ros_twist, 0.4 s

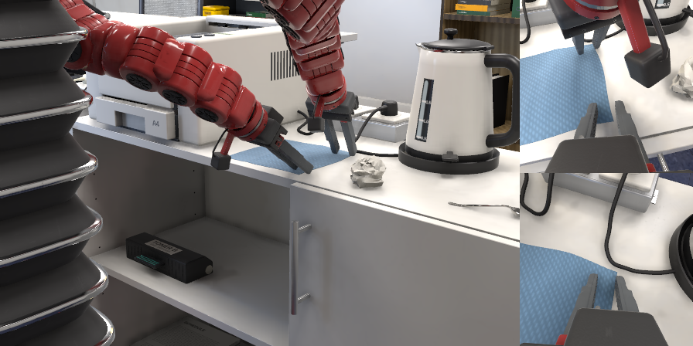R 601 -36 816, 56 15 -82, 26 -97 0, 24. L 459 -45 815, 76 -10 -64, -13 -99 0, 24. Camera -491 -834 1180, 70 65 -29, 68 -73 0

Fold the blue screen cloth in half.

right_twist: {linear: {x: -0.003, y: 0.004, z: -0.004}, angular: {x: 0.00, y: -0.01, z: -0.02}}
right_gripper: {position: 0.014}
left_twist: {linear: {x: 0.000, y: 0.008, z: -0.003}, angular: {x: 0.00, y: -0.01, z: 0.00}}
left_gripper: {position: 0.009}
